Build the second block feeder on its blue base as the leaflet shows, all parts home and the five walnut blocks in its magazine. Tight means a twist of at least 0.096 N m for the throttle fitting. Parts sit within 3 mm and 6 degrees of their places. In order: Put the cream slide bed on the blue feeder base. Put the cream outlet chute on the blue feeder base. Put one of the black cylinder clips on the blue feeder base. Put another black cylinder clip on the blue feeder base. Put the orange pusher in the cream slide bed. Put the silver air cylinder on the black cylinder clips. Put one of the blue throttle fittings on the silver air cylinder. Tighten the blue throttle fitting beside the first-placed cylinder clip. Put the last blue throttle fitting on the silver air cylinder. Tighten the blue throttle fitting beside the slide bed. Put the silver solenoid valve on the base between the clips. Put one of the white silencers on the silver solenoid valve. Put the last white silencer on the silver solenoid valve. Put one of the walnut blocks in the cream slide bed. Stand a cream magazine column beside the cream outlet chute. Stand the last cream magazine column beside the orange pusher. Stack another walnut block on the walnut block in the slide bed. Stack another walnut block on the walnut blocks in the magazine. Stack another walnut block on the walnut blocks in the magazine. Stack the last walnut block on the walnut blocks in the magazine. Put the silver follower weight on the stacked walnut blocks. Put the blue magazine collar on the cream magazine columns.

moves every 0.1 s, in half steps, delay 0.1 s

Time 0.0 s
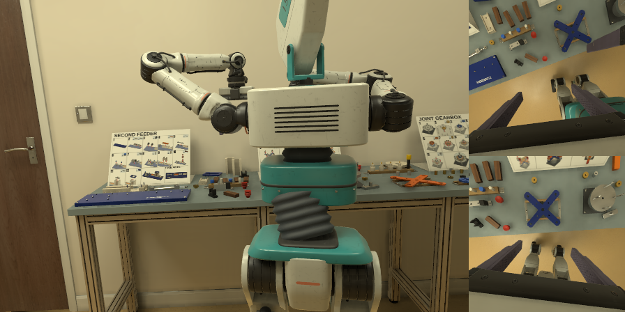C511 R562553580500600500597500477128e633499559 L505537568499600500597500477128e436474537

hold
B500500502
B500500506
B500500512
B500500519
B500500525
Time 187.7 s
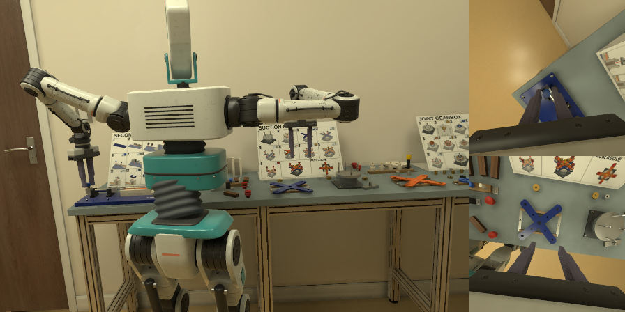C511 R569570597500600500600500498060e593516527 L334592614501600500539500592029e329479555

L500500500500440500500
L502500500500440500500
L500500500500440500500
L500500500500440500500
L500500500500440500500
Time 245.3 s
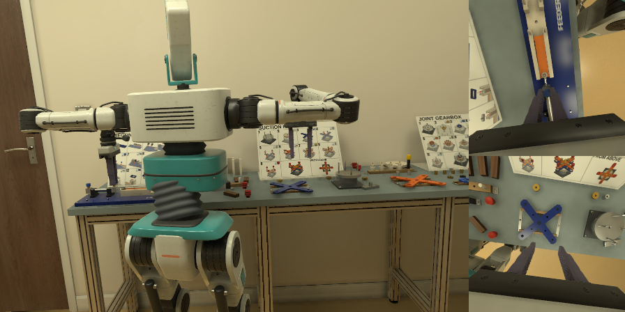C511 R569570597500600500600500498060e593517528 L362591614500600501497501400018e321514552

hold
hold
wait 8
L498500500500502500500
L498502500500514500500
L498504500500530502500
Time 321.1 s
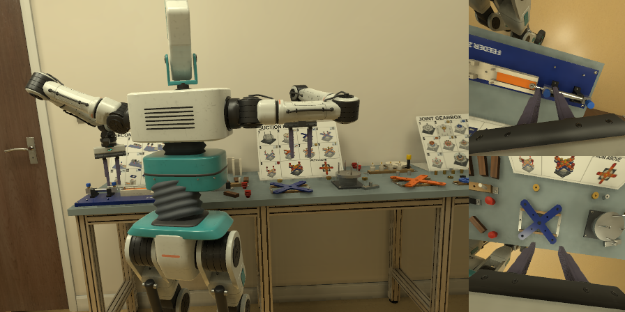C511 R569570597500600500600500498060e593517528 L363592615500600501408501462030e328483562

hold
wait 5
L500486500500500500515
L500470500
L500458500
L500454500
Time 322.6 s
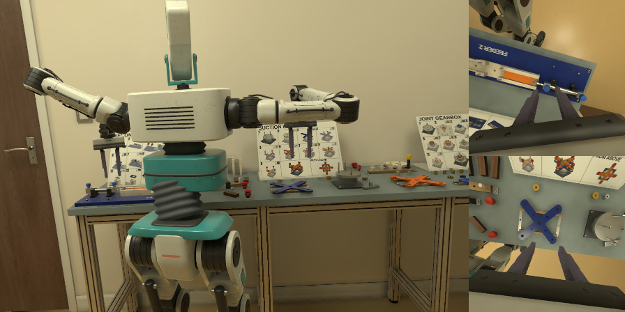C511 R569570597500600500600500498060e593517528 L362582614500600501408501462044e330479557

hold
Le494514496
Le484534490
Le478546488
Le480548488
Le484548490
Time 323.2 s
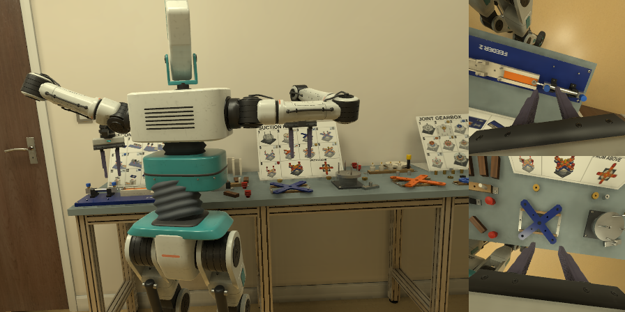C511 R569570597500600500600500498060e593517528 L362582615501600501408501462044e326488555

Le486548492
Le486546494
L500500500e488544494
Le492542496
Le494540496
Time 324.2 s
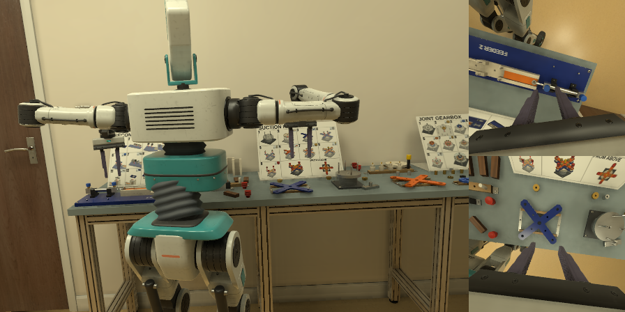C511 R569570597500600500600500498060e593516528 L362582614500600501408501462044e321511552

hold
hold
hold
hold
L518500502500508500500
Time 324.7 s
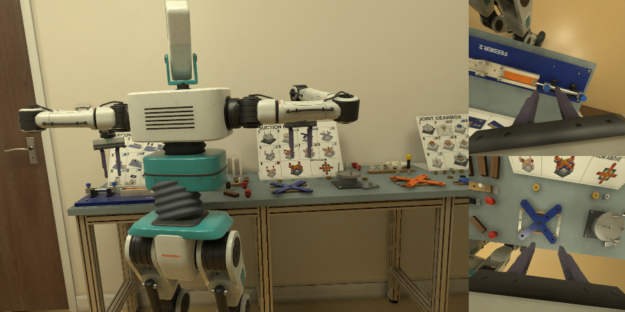C511 R569570597500600500600500498060e593517528 L363582614500600501408501462044e321513552

L538500503500518500500
L556502505500526500500
L568504507500532500500
L574504507500536500500
L574502507500536500500
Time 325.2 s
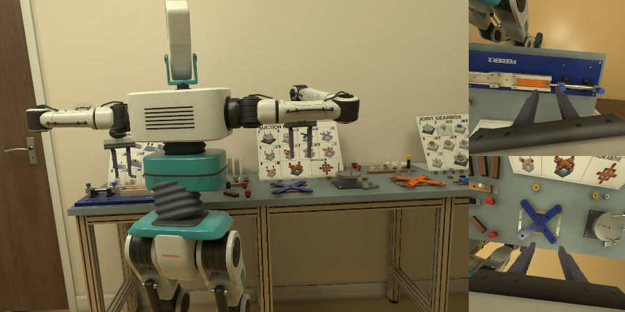C511 R569570597500600500600500498060e593517528 L378583616500600501401500487044e321514567

L574502507500534498500
L576502506500534498500
L576502504500536500500
L574502505500536500500
L576502504500534498500
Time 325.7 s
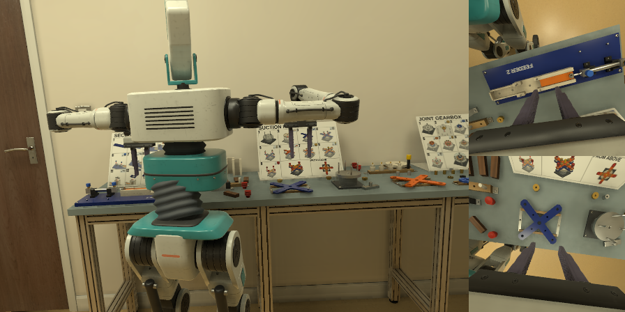C511 R569570597500600500600500498060e593517528 L399583617500600501402500521044e328517593

L576502506500534498500e552504585
Re500500500 L574500507500536500500
L574502507500536498500e562504577
Re500508502 L576502506500534498500
L574498509500534500500e571502565
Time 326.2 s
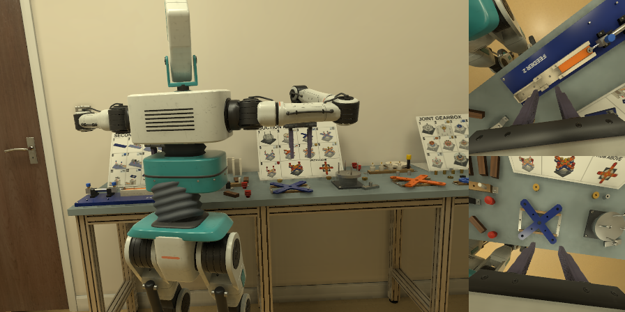C511 R569570597500600500600500498060e593518528 L420584619500600500415500552044e345518616

L574502505500536498500
L574504505500536498500
L574502509500534498500
L574502507500534500500
L574502507500534500500
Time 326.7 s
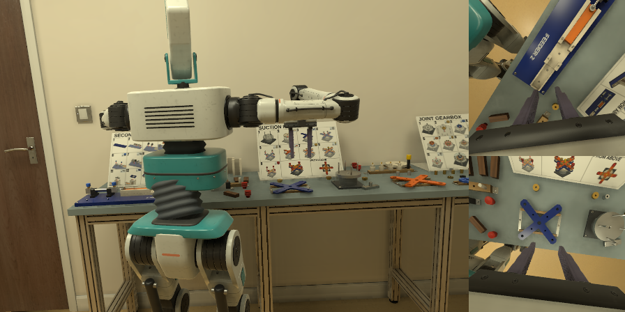C511 R569570597500600500600500498060e593516527 L441584620500600499437500578044e367521630

L574500507502536498500
L574500507502536498500e572494523
L576500506500534498500
L576502506500534498500
L576502506500536498500
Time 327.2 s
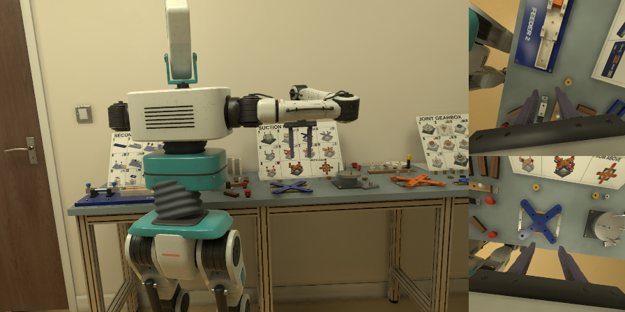C511 R569570597500600500600500498060e593516528 L462585622500600499467500594044e388521636

L576502506500536498500
L574506507500534498500
L564520507502530498500
L552536505502524500500
L530544501500514500500
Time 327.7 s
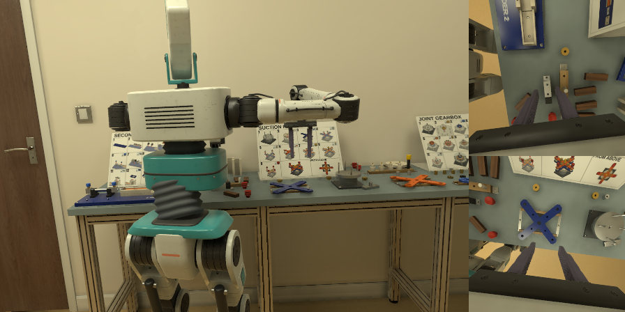C511 R569570597500600500600500498060e593516528 L481589624499600499496501600044e407523635

L510540500500504498500
L500526502
L498512500
L500502500
hold
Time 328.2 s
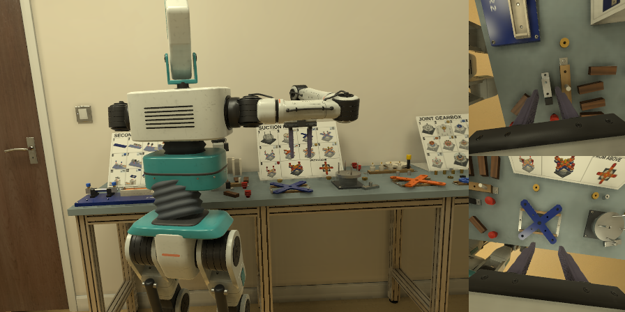C511 R569570597500600500600500498060e593516527 L482595623500600499498501600044e408526635

hold
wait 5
L500512500
L500524500
L500534500
L500538498
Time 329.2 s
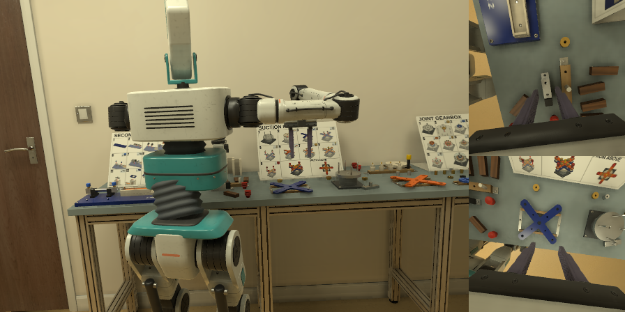C511 R569570597500600500600500498060e593516527 L482599624500600499498501600044e408528635

L502532500
L500522500
L500512500
hold
hold
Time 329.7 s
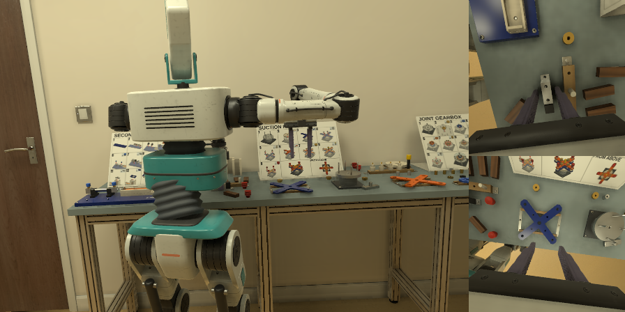C511 R569570597500600500600500498060e593516527 L482605624500600499498501600044e408531634

hold
L500500500500500500460
L500500502500500500460
L500500500500500500460
L500500500
hold
L500500500500500500475
hold
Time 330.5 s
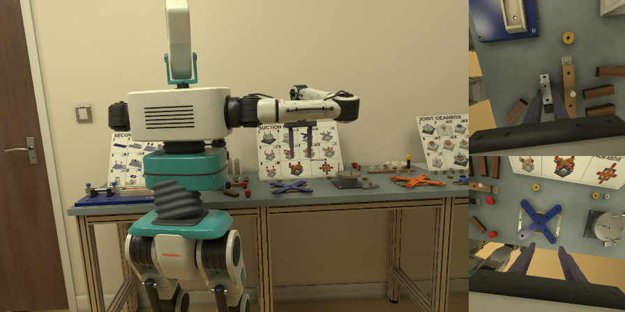C511 R569570597500600500600500498060e593516527 L482605624500600499498501600022e408531634

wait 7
L500476500
L500448500
L496424500
L484416498
L450440497
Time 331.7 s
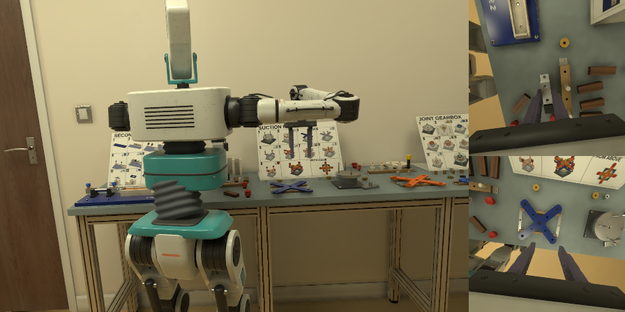C511 R569570597500600500600500498060e593516527 L481590623501600500498500600022e406523636

L416472498500502500500
L400490498
L398494496
L398496496
L398496496
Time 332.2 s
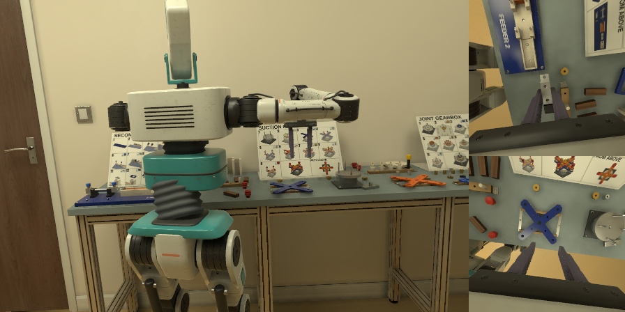C511 R569570597500600500600500498060e593516527 L455586623502600500499500600022e380521634

L398498498500502502500
L398498498
L398496496498502502500
L396494494
L396494496
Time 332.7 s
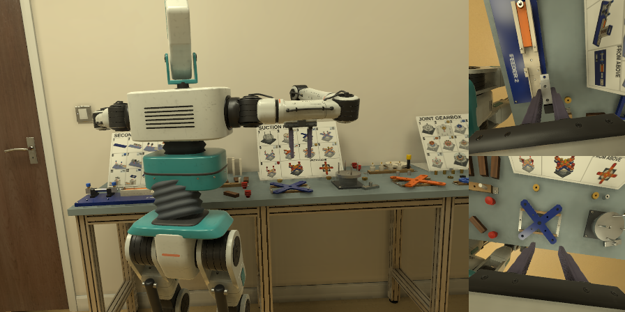C511 R569570597500600500600500498060e593516527 L426584622501600500501500600022e350520620

L398494496500502502500
L400494496
L400494496
L400496492
L400498484
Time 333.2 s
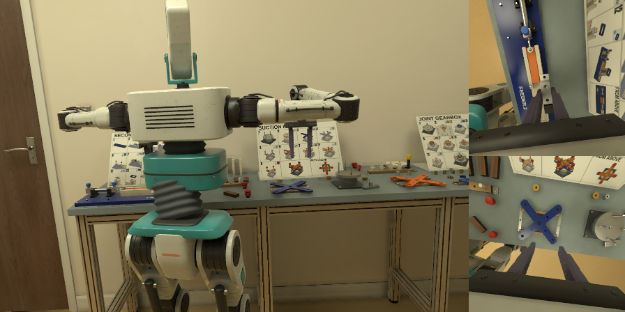C511 R569570597500600500600500498060e593516527 L398583621501600500502500600022e328516592

L403498474e458492377
L405498466
L405500464e481494370
Re500496500 L405500462
L407502458e506494376
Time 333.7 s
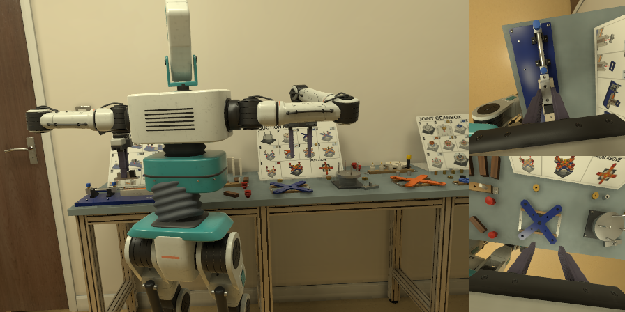C511 R569570597500600500600500498060e593518528 L372583612501600500502500600022e321513556

L411504452
L415508446
L421512446e532494397
L443538459
L466566477
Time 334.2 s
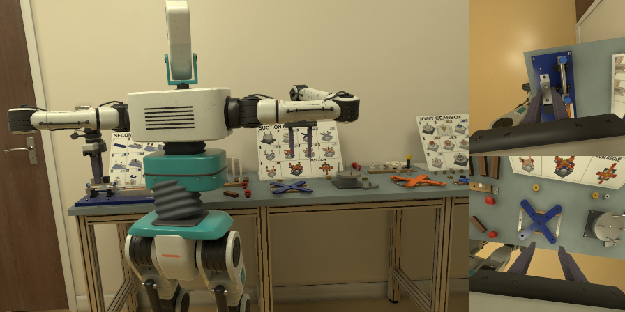C511 R569570597500600500600500498060e593516527 L350588599501600500501500600022e327512527

L484564490e502502498
L496544496
L500522500
L500508502
hold
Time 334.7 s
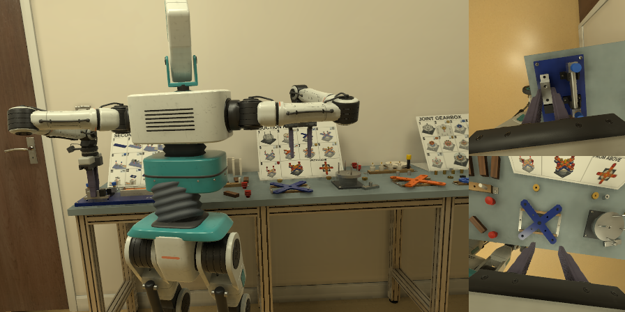C511 R569570597500600500600500498060e593518528 L348599597500600500502500600022e327512528

hold
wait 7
L500500500500502500500
L500502500
L500504500
L502506500
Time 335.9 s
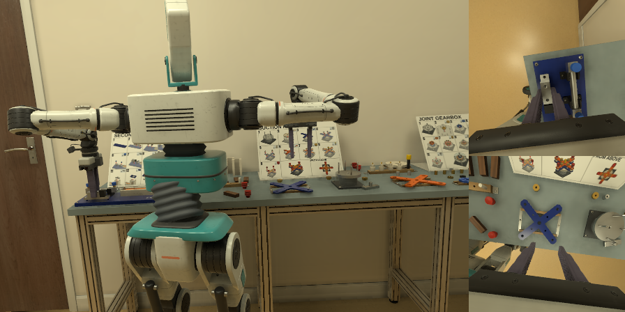C511 R569570597500600500600500498060e593518528 L348599597501600500503500600022e327512528

L500508500
L500510500
L500514500
L500516498498500500500
L500514498
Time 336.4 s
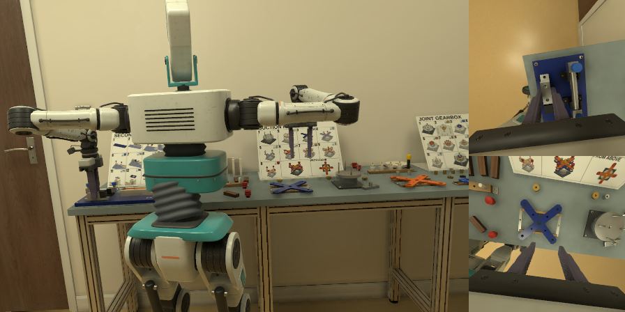C511 R569570597500600500600500498060e593518528 L348601598500600500503500600022e327512529

L500512498
L500500500
hold
hold
hold
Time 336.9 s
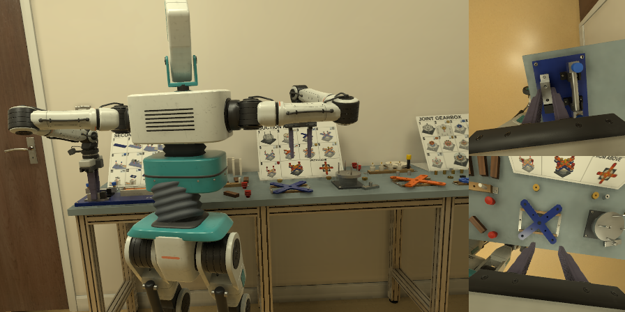C511 R569570597500600500600500498060e593518528 L348601598500600499502501600022e326512529

hold
hold
L500500498500500500514
hold
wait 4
L502484500
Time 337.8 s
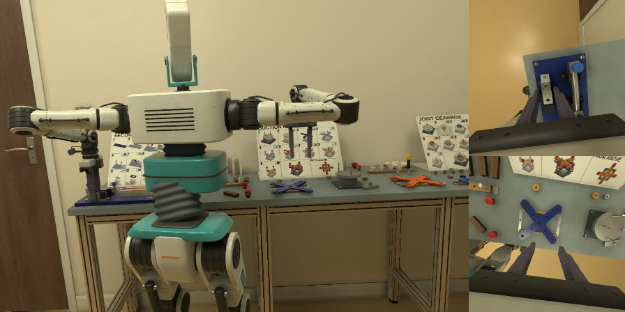C511 R569570597500600500600500498060e593518528 L348601597500600499502501600036e326512529

L502462500
L502436502
L508422506e504500492
L535442525
L563470549
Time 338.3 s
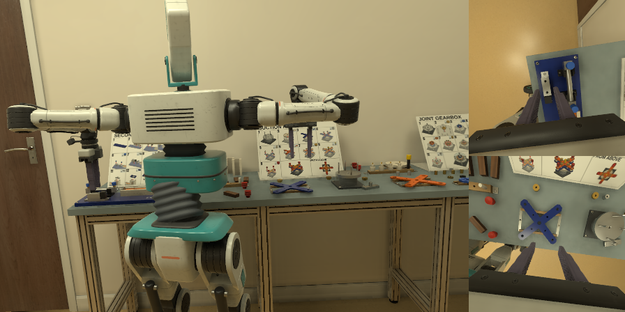C511 R569570597500600500600500498060e593518528 L350586598500600500502500600036e326511529

L577488560
L579496558
L585500548
L591500536
L595502528
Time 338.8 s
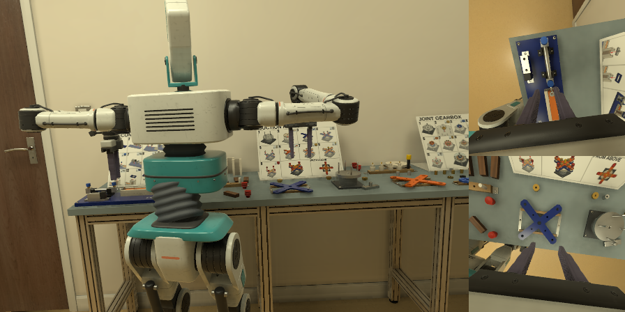C511 R569570597500600500600500498060e593518528 L372584613500600499502501600036e321514562

L594502524
L596504522
L596504522
L594502522e550514613
Re500498500 L596502522e560508607
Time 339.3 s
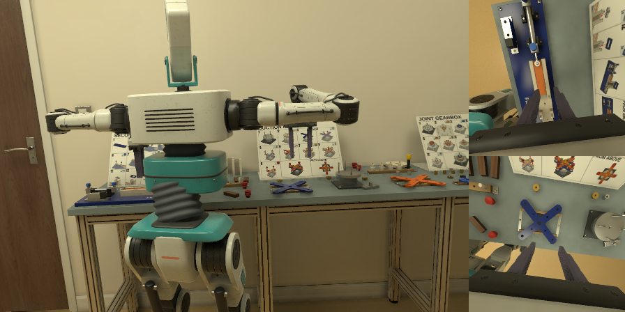C511 R569570597500600500600500498060e593517528 L399585619500600499502501600036e330519596

L598504520
L596502522e578512594
L596500524
L594500522
L594502522
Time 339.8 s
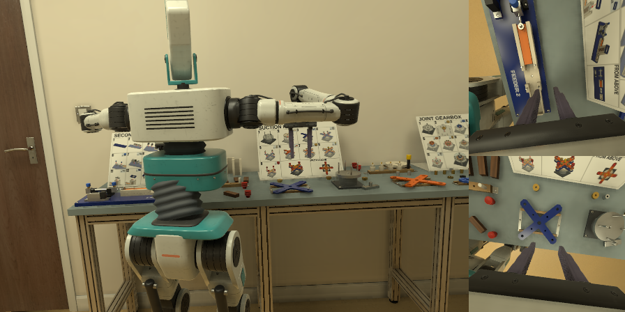C511 R569570597500600500600500498060e592519528 L425585625500600499502501600036e353523622

L594504522e587502552
L596504520
L596502520
L594504522502500498500
L594504524
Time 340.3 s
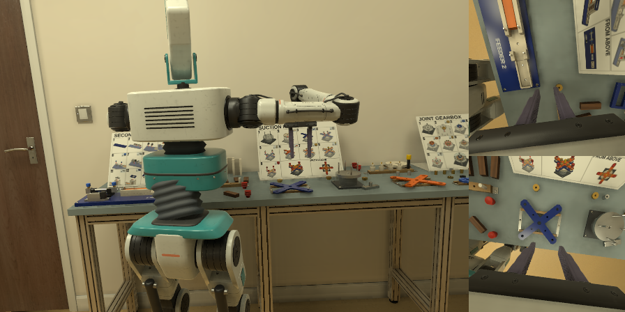C511 R569570597500600500600500498060e592518528 L452586631499600499502501600036e380524634

L594504524
L594504524
L594508522
L584516520
L552528513
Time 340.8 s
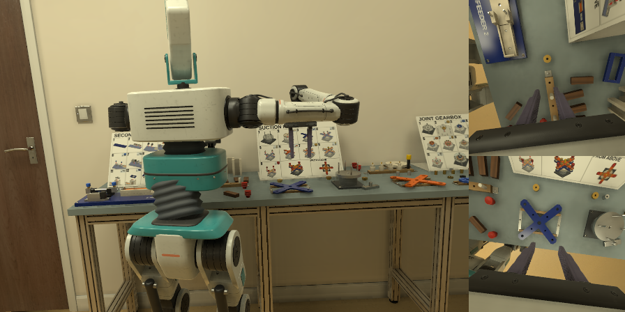C511 R569570597500600500600500498060e592518528 L478588637500600499502501600036e405525635

L518534506
L500524504
L498510504
L500504500
hold
